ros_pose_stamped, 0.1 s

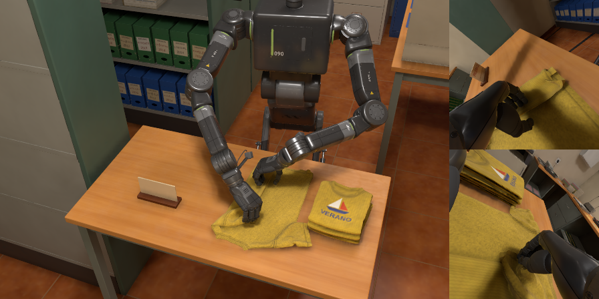R 601 -57 25, 0 0 -100, 53 85 0, 0, tips 16 47 124, 23 53 126, 4 50 127, -12 47 122, -27 49 109. L 418 -25 25, -1 0 -100, 18 98 -1, 33, tips 15 -23 124, 21 -71 126, 4 -71 125, -13 -71 122, -28 -73 109. Base. Camera 1717 157 1260, -75 -20 -64, -22 98 -5
right_pose: {position: {x: 0.6008, y: -0.0569, z: 0.0246}, orientation: {x: -0.275, y: -0.962, z: -0.001, w: 0.002}}
right_gripper: {position: 0.0000}
right_thumb: {thumb_x: 0.0163, thumb_y: 0.0471, thumb_z: 0.1237}
right_index: {index_x: 0.0227, index_y: 0.0532, index_z: 0.1263}
right_middle: {middle_x: 0.0037, middle_y: 0.0500, middle_z: 0.1269}
right_ring: {ring_x: -0.0123, ring_y: 0.0470, ring_z: 0.1217}
right_little: {little_x: -0.0272, little_y: 0.0486, little_z: 0.1087}
left_pose: {position: {x: 0.4179, y: -0.0253, z: 0.0252}, orientation: {x: -0.089, y: -0.996, z: 0.003, w: 0.004}}
left_gripper: {position: 0.0332}
left_thumb: {thumb_x: 0.0149, thumb_y: -0.0227, thumb_z: 0.1242}
left_index: {index_x: 0.0210, index_y: -0.0708, index_z: 0.1255}
left_middle: {middle_x: 0.0043, middle_y: -0.0710, middle_z: 0.1252}
left_ring: {ring_x: -0.0125, ring_y: -0.0714, ring_z: 0.1216}
left_little: {little_x: -0.0275, little_y: -0.0731, little_z: 0.1094}
base: {forward: 0.0000, left: 0.0000, turn_left: 0.000}

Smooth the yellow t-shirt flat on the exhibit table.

right_pose: {position: {x: 0.6007, y: -0.0568, z: 0.0246}, orientation: {x: -0.275, y: -0.962, z: -0.001, w: 0.002}}
right_thumb: {thumb_x: 0.0219, thumb_y: 0.0879, thumb_z: 0.0964}
right_index: {index_x: 0.0180, index_y: 0.0265, index_z: 0.1122}
right_middle: {middle_x: 0.0053, middle_y: 0.0341, middle_z: 0.1176}
right_ring: {ring_x: -0.0120, ring_y: 0.0474, ring_z: 0.1220}
right_little: {little_x: -0.0270, little_y: 0.0485, little_z: 0.1087}
left_pose: {position: {x: 0.4178, y: -0.0254, z: 0.0221}, orientation: {x: -0.088, y: -0.996, z: 0.003, w: 0.004}}
left_gripper: {position: 0.0334}
left_thumb: {thumb_x: 0.0151, thumb_y: -0.0224, thumb_z: 0.1242}
left_index: {index_x: 0.0209, index_y: -0.0709, index_z: 0.1255}
left_middle: {middle_x: 0.0044, middle_y: -0.0711, middle_z: 0.1251}
left_ring: {ring_x: -0.0125, ring_y: -0.0715, ring_z: 0.1216}
left_little: {little_x: -0.0275, little_y: -0.0733, little_z: 0.1094}
